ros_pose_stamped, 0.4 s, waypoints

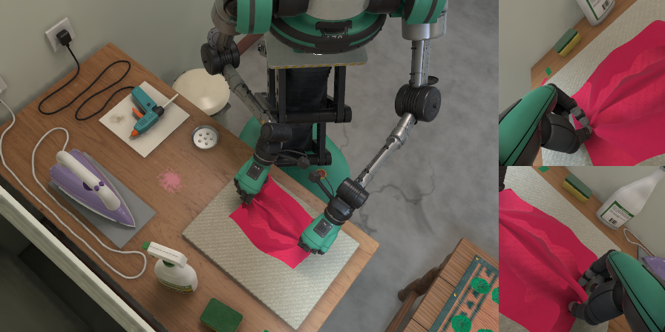R 374 -205 32, 0 0 -100, 76 -65 0, 16, tips 14 25 125, 14 68 126, 7 43 74, -10 40 66, -22 39 60. L 524 -71 29, 1 -1 -100, -66 75 -1, 0, tips 17 -40 123, 18 -54 124, 7 -45 63, -10 -43 56, -22 -42 51. Camera 880 -322 1260, -44 8 -90, 9 99 5
right_pose: {position: {x: 0.3741, y: -0.2053, z: 0.0317}, orientation: {x: 0.908, y: 0.420, z: 0.001, w: 0.002}}
right_gripper: {position: 0.0161}
right_thumb: {thumb_x: 0.0144, thumb_y: 0.0248, thumb_z: 0.1254}
right_index: {index_x: 0.0143, index_y: 0.0685, index_z: 0.1264}
right_middle: {middle_x: 0.0066, middle_y: 0.0433, middle_z: 0.0740}
right_ring: {ring_x: -0.0098, ring_y: 0.0403, ring_z: 0.0662}
right_little: {little_x: -0.0215, little_y: 0.0394, little_z: 0.0596}
left_pose: {position: {x: 0.5240, y: -0.0707, z: 0.0294}, orientation: {x: -0.355, y: 0.935, z: -0.004, w: 0.002}}
left_gripper: {position: 0.0000}
left_thumb: {thumb_x: 0.0170, thumb_y: -0.0400, thumb_z: 0.1228}
left_index: {index_x: 0.0185, index_y: -0.0536, index_z: 0.1238}
left_middle: {middle_x: 0.0066, middle_y: -0.0453, middle_z: 0.0626}
left_ring: {ring_x: -0.0098, ring_y: -0.0425, ring_z: 0.0560}
left_little: {little_x: -0.0218, little_y: -0.0418, little_z: 0.0511}

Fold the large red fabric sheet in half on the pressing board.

right_pose: {position: {x: 0.3735, y: -0.2051, z: 0.0273}, orientation: {x: 0.908, y: 0.420, z: -0.002, w: 0.000}}
right_gripper: {position: 0.0022}
right_thumb: {thumb_x: 0.0154, thumb_y: 0.0349, thumb_z: 0.1245}
right_index: {index_x: 0.0155, index_y: 0.0623, index_z: 0.1255}
right_middle: {middle_x: 0.0060, middle_y: 0.0434, middle_z: 0.0742}
right_ring: {ring_x: -0.0099, ring_y: 0.0400, ring_z: 0.0661}
right_little: {little_x: -0.0211, little_y: 0.0395, little_z: 0.0601}
left_pose: {position: {x: 0.5235, y: -0.0706, z: 0.0250}, orientation: {x: -0.355, y: 0.935, z: -0.002, w: 0.000}}
left_thumb: {thumb_x: 0.0168, thumb_y: -0.0541, thumb_z: 0.1173}
left_index: {index_x: 0.0186, index_y: -0.0403, index_z: 0.1175}
left_middle: {middle_x: 0.0066, middle_y: -0.0446, middle_z: 0.0633}
left_ring: {ring_x: -0.0099, ring_y: -0.0427, ring_z: 0.0557}
left_little: {little_x: -0.0212, little_y: -0.0410, little_z: 0.0518}
